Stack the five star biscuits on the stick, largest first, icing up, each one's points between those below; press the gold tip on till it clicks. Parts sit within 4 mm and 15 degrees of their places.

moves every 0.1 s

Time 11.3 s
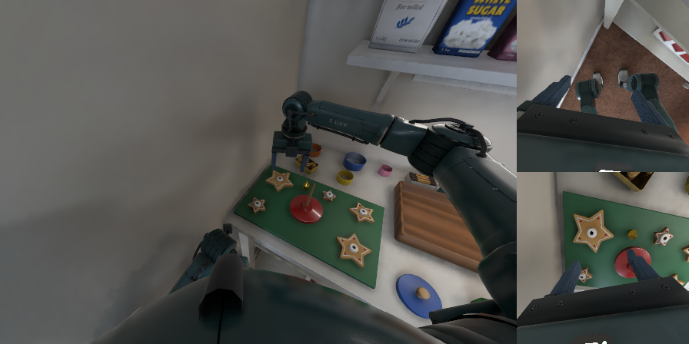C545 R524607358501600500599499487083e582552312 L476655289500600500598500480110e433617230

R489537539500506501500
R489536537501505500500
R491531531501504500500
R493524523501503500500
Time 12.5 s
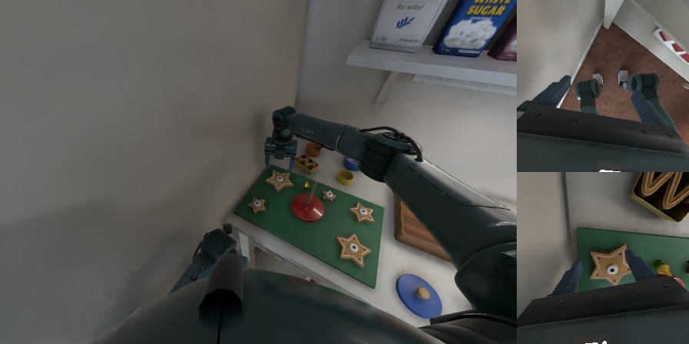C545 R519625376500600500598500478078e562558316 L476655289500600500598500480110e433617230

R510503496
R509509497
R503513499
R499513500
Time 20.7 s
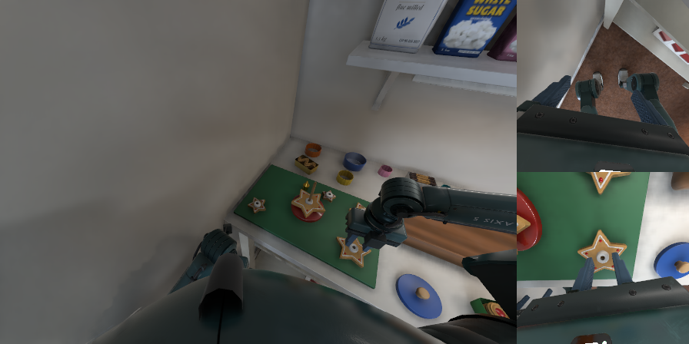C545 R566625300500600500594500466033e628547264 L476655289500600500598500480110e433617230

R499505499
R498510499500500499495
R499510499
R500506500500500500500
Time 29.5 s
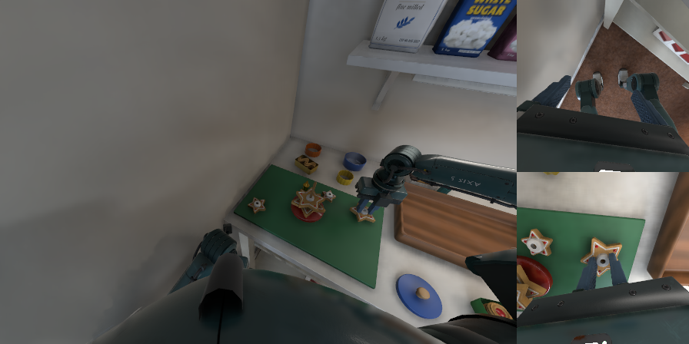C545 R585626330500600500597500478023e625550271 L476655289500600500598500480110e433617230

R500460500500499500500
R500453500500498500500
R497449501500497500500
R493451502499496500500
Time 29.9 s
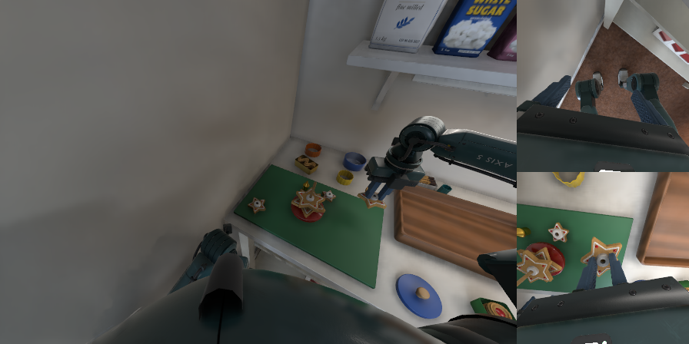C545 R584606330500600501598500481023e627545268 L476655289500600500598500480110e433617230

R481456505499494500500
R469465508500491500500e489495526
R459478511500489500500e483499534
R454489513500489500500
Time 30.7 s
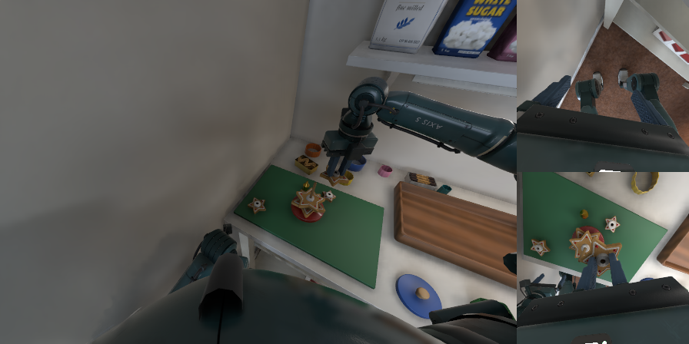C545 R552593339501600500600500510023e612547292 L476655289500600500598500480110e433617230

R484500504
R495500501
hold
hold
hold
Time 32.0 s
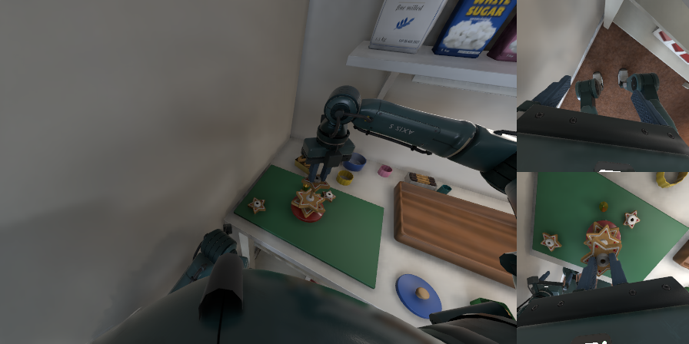C545 R541596336500600500599500512023e605550299 L476655289500600500598500480110e433617230

hold
hold
R500500500
hold
R500503500
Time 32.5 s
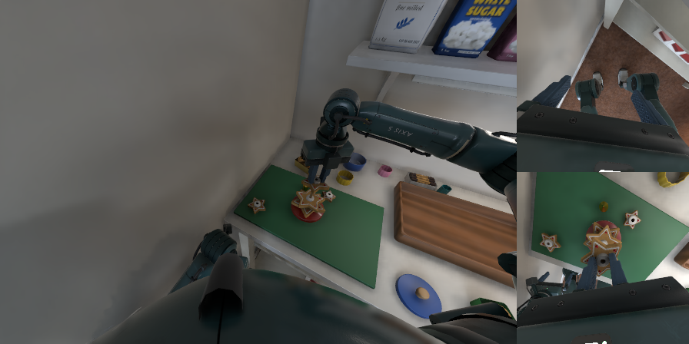C545 R540598336500600500599500512023e605550299 L476655289500600500598500480110e433617230

R500515500
R500528500
R500535501
R500533500
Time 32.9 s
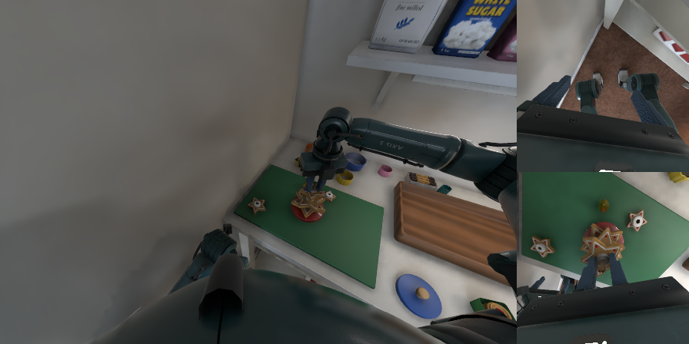C545 R541610336500600500599500511023e605554298 L476655289500600500598500480110e433617230

R500523500
R499511500500500500514
R499503500500500500513
hold
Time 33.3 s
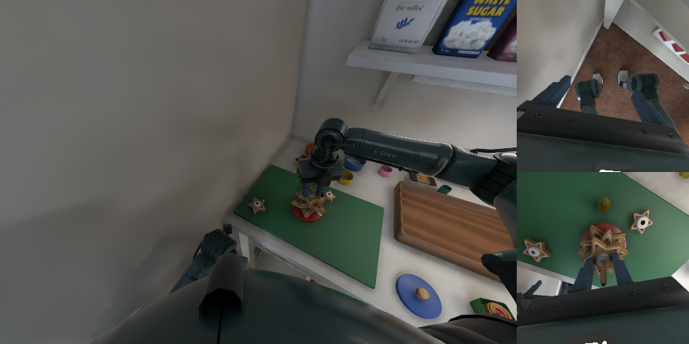C545 R540614336500600500599500512034e605556298 L476655289500600500598500480110e433617230

hold
hold
hold
R501486500500501500500e501492501
R501470500e502485502
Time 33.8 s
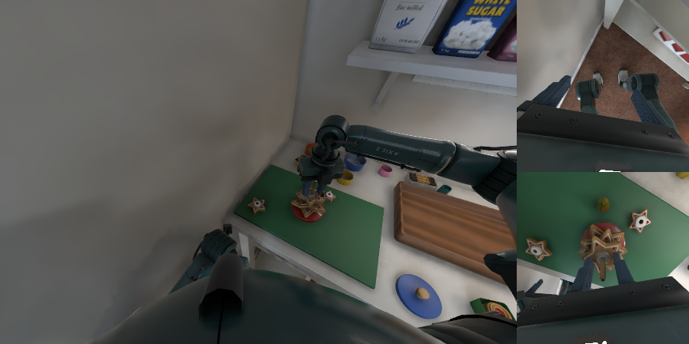C545 R541610336500600500599500511036e605555298 L476655289500600500598500480110e433617230

R499454500500502500500
R496452500500504500500
R481471501500507500500
R465498501500509500503
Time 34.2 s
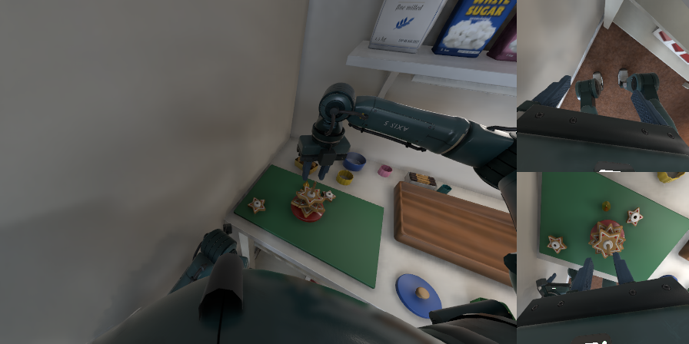C545 R535595336499600500600501503036e603549301 L476655289500600500598500480110e433617230

R456521502500510500500
R455533501500510500495
R456538501500509500500
R457539502500509500500
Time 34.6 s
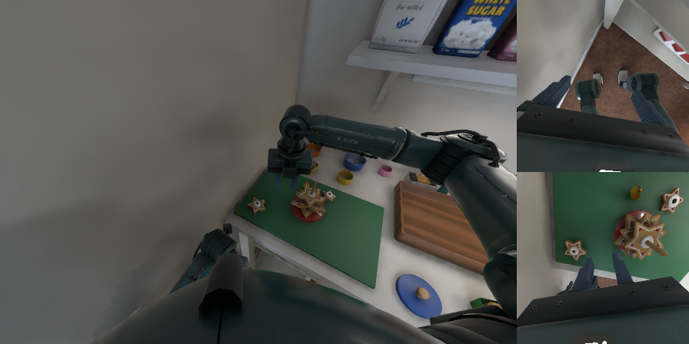C545 R519607337500600500600500491034e588555309 L476655289500600500598500480110e433617230

R457539502500509501500
R458538501500509501500
R465532501500508500500
R473524501500506500500
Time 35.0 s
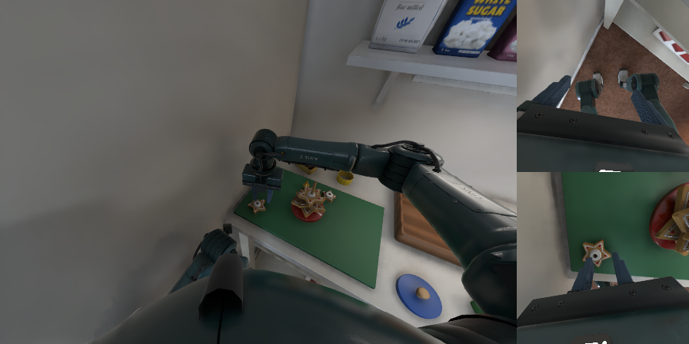C545 R501623338501600499597499477034e572563313 L476655289500600500598500480110e433617230

R485513501501503501500
hold
R500500500
R500500500
R500501500
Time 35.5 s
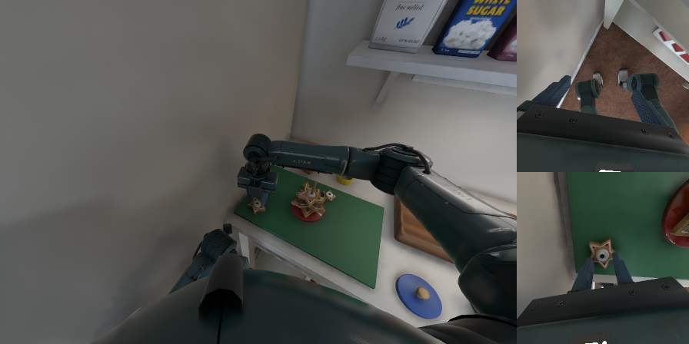C545 R498625338500600500597500476034e569565313 L476655289500600500598500480110e433617230

R500506501
R500510501500500500495
R500510501
R500507501500500500495
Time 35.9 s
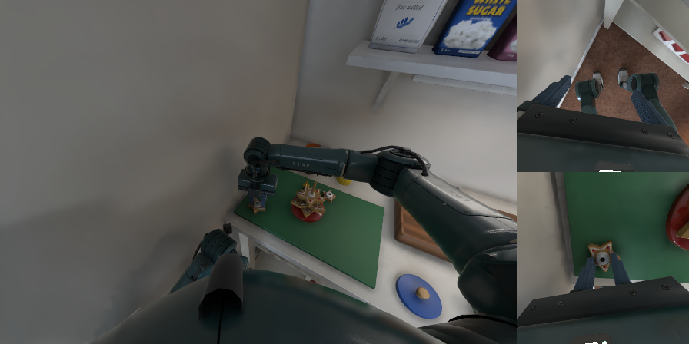C545 R498628338500600500597500476029e568566313 L476655289500600500598500480110e433617230

hold
R499501500500500500495
hold
R500500500500500500495
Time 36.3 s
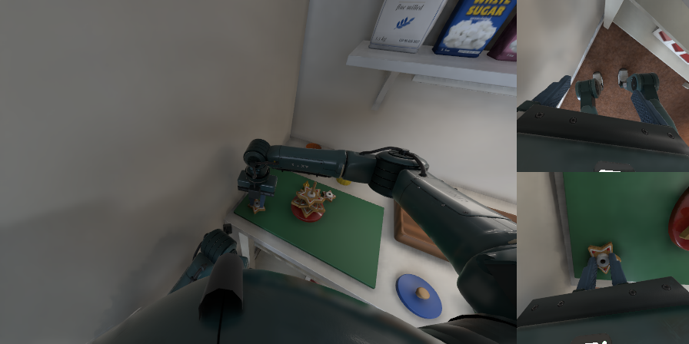C545 R498629338500600500597500476023e568567313 L476655289500600500598500480110e433617230

R500498500
R500487500
R500472500500499500500
R501458500500497500500
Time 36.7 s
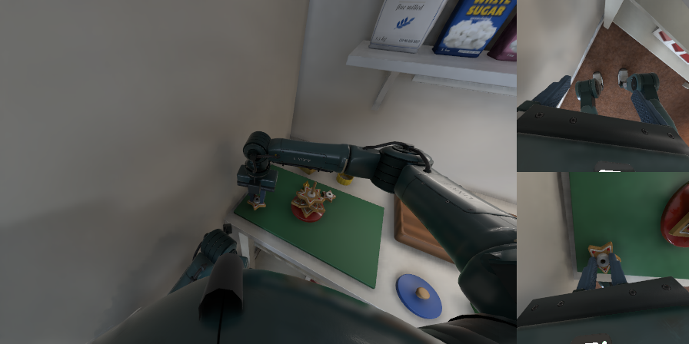C545 R498622338499600500597501477023e569564313 L476655289500600500598500480110e433617230

R502450500500496500500
R505447500500495499500
R511449500499493499500
R523458500499488500500
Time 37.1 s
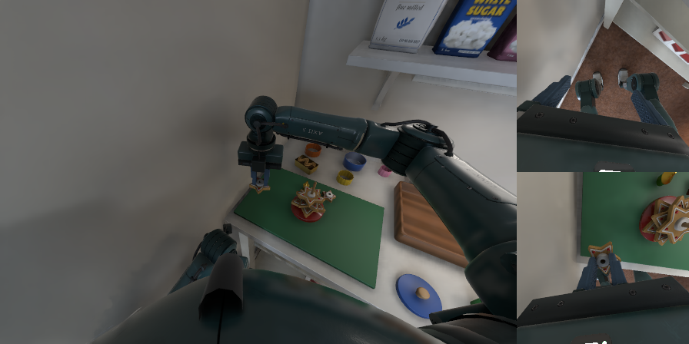C545 R501600338500600500599500486023e571554315 L476655289500600500598500480110e433617230

R535469500500484500500
R542482501500482500500
R543492501500482499500
R544498501500482499500
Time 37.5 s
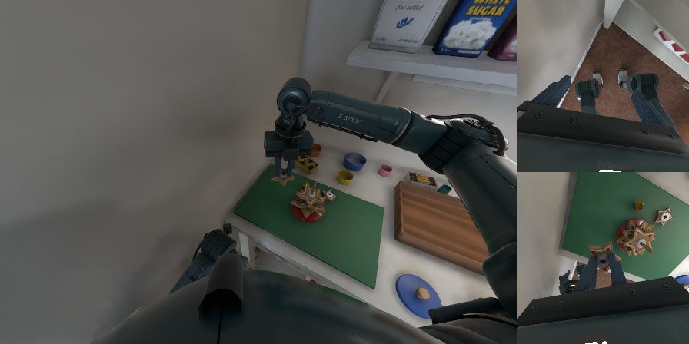C545 R519593338500600500599500512023e586549311 L476655289500600500598500480110e433617230

R543500501500482500500
R536500501500485500500
R527500501500489499500
R514500500500494499500
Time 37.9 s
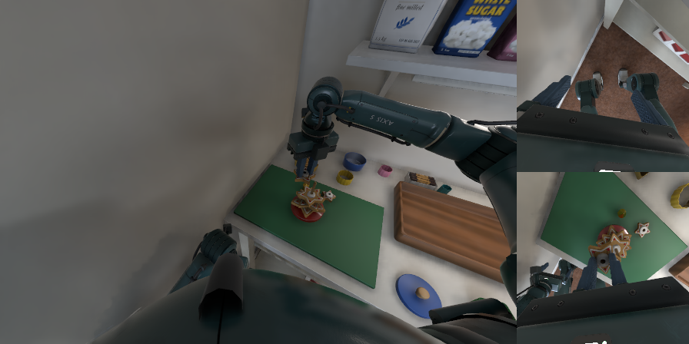C545 R532593339500600500595500531023e598548305 L476655289500600500598500480110e433617230

R505501500
hold
hold
R510501497
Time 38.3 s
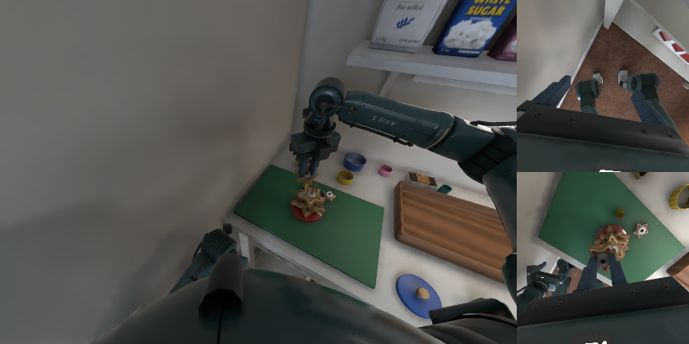C545 R533593339500600500595500532023e599548304 L476655289500600500598500480110e433617230

R520502494
R520503494
R513503496
R506505498
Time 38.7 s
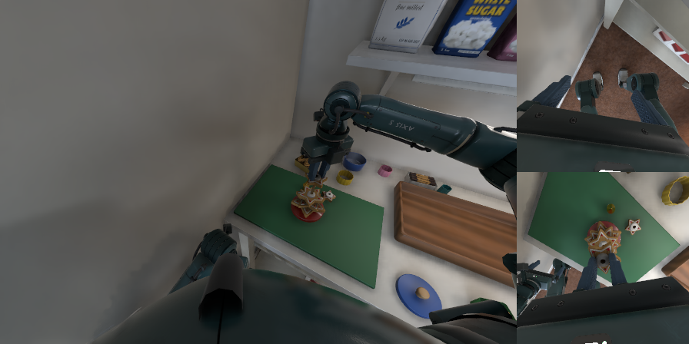C545 R540594336500600500595500532023e604549299 L476655289500600500598500480110e433617230

R502507500
R500508500
R500507500
hold
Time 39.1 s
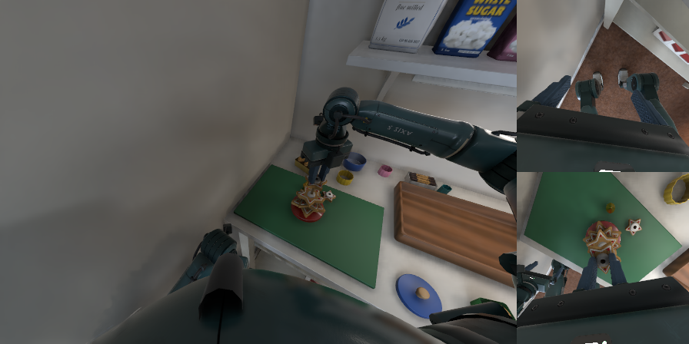C545 R540597336500600500595500532023e605550299 L476655289500600500598500480110e433617230

hold
hold
R500510500
R500521500
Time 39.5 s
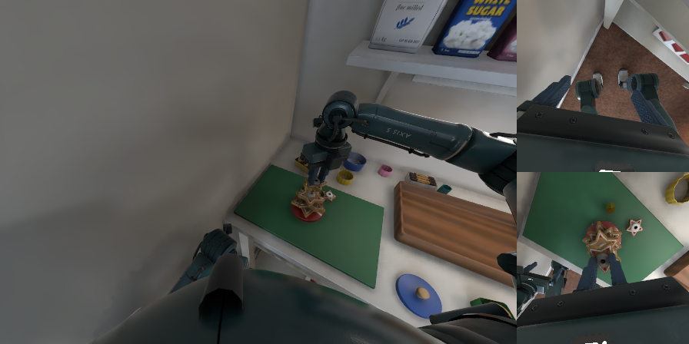C545 R541600336500600500595500532023e605550299 L476655289500600500598500480110e433617230

R500526500
R499523501
R500517500
R500509500500500500514
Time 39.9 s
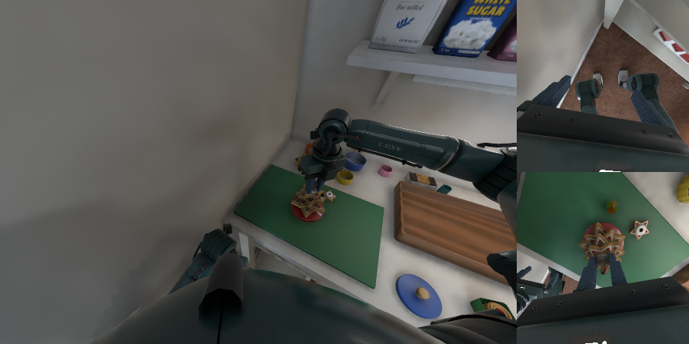C545 R541609336500600500595500532023e605554298 L476655289500600500598500480110e433617230

R500503500
hold
hold
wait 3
R500488500
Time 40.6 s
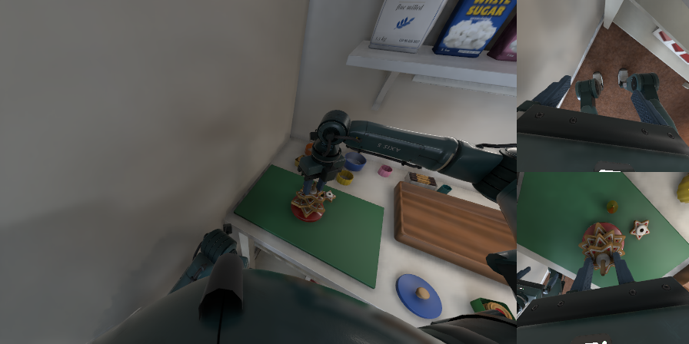C545 R540609336500600500595500532037e605554298 L476655289500600500598500480110e433617230

R500474500
R503461501
R507457503500500500503
R518467510
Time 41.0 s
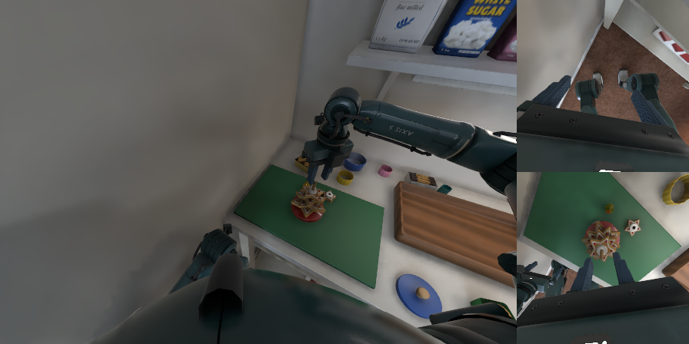C545 R542595337500600500595500532037e605549298 L476655289500600500598500480110e433617230

R528485515500500500497
R529512516
R524533513
R520546511
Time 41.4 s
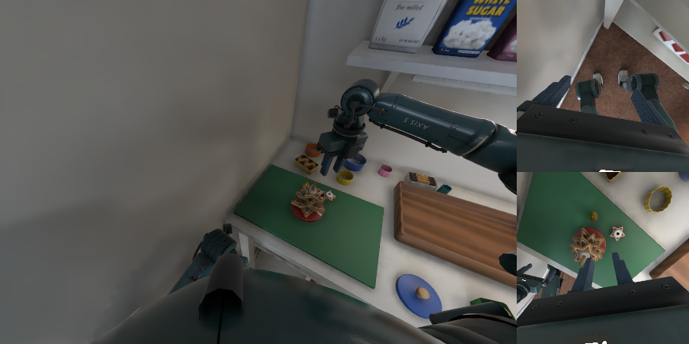C545 R552597343500600500595500532034e609549295 L476655289500600500598500480110e433617230

R517548510
R515548508500500500500e502511495
R514547508
R513539507
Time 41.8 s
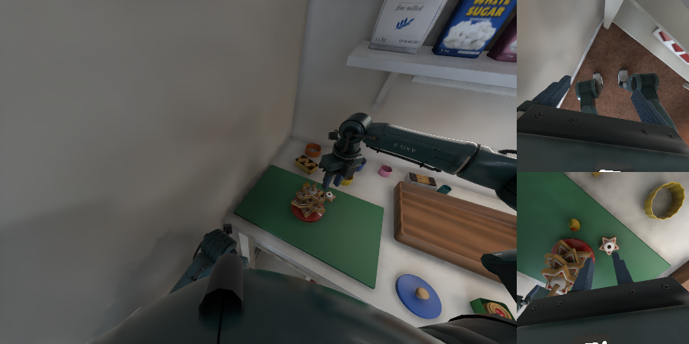C545 R559616346500600499595500532034e610555292 L476655289500600500598500480110e433617230

R509529505
R504515502
R501505501
R500500500
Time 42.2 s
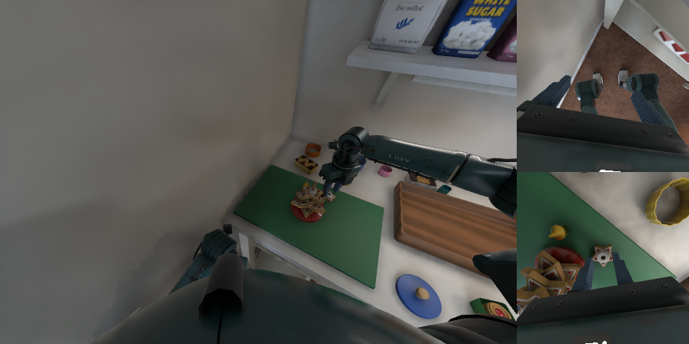C545 R562626348500600500595500532034e610558292 L476655289500600500598500480110e433617230

hold
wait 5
R500504499
R500508499500500500495
R500510499
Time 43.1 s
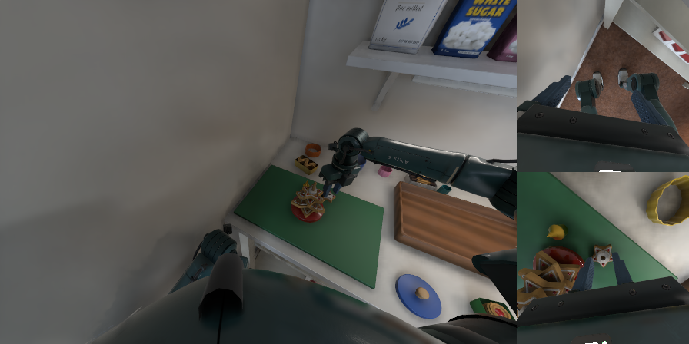C545 R562627348500600500595500532033e610558292 L476655289500600500598500480110e433617230

R500507500500500500495
R500504500
R500501500500500500495
hold
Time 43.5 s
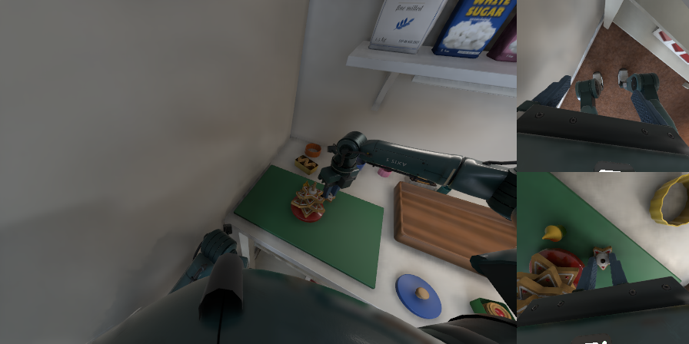C545 R562629348500600500595500532024e610559292 L476655289500600500598500480110e433617230

R500500500500500500495
R500498500500501500500
R500489500500503500500
R499477500500505500500
R495465498500507500500
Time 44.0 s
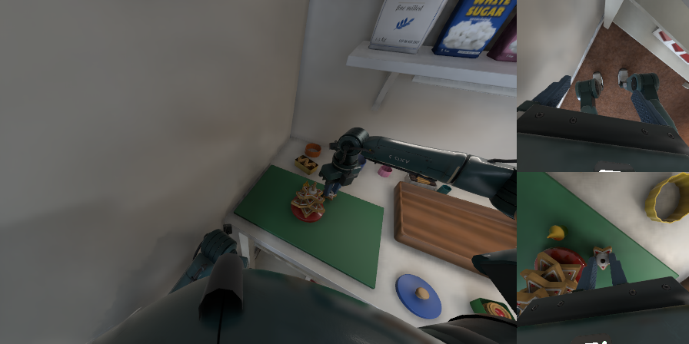C545 R562625348500600500596500528023e610557292 L476655289500600500598500480110e433617230

R492457495500507500500
R490453494500507500500
R488454493499508500500
R484458491499511500500
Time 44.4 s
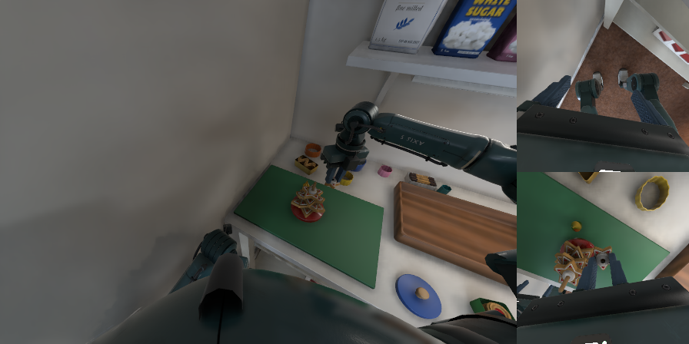C545 R558606345500600500599500517023e611552292 L476655289500600500598500480110e433617230

R480464490500514500500
R480474489500516500500
R481484489499516500500
R484492491499513500500
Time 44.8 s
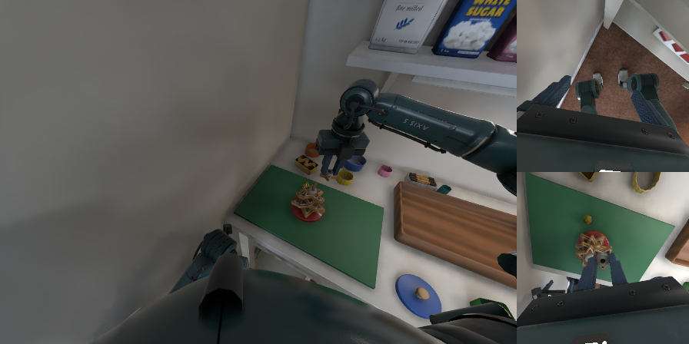C545 R549594341500600500600500495023e608549296 L476655289500600500598500480110e433617230

R488496494500509500500
R493499497500505500500
hold
hold
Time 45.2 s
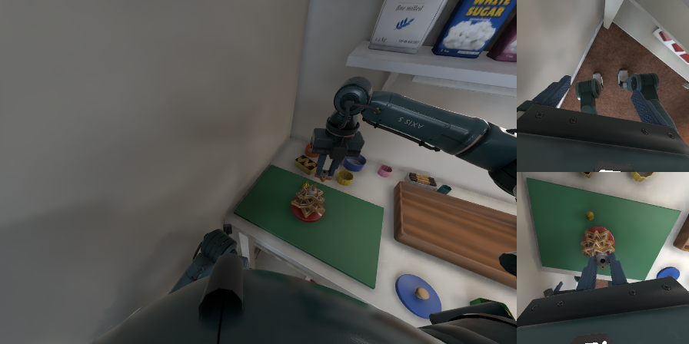C545 R546593339500600500599500486023e607549297 L476655289500600500598500480110e433617230

hold
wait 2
R492501496
R485503492
R485504492
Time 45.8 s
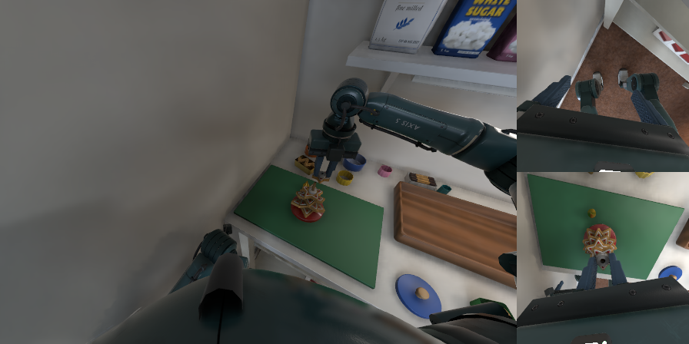C545 R544593338500600500599500486023e606549298 L476655289500600500598500480110e433617230

R490504494
R496505497
R498506499
R499507500
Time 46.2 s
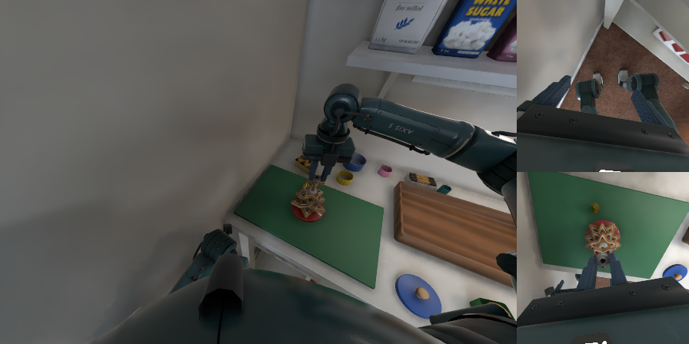C545 R540596336500600500599500486023e605551299 L476655289500600500598500480110e433617230

R500507500e500499500
R500505500
hold
R500500500
hold
R500501500
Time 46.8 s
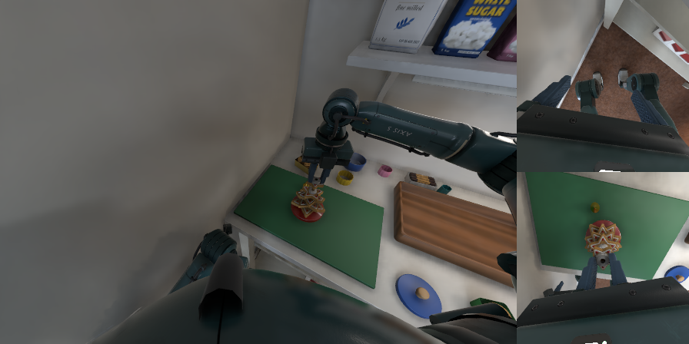C545 R540598336500600500599500487023e605550299 L476655289500600500598500480110e433617230

R500506500
R500511500
R500514500
R500514500
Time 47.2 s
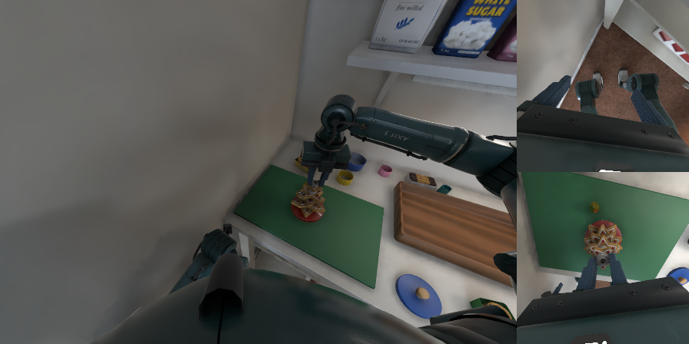C545 R540601336500600500599500486023e605552298 L476655289500600500598500480110e433617230

R500510500
R500506501500500500514
R500503500500500500513
hold
